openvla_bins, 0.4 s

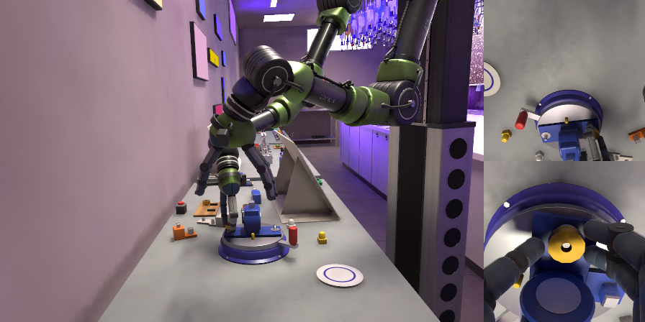R -30 169 973, 3 98 18, -20 -17 96, 31, tips 0 -25 146, 12 24 147, -12 23 147. L -13 57 705, 4 98 18, -96 -1 29, 126, tips 0 75 145, 12 -74 147, -12 -74 147. Base. Camera 415, -4 -98 -18

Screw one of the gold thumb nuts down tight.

128 128 127 126 74 117 63 128 128 128 128 128 128 128 128 128 128 128 128 128 128 128 255 128 128 128 128 128 128 128 128 128 128 128 128
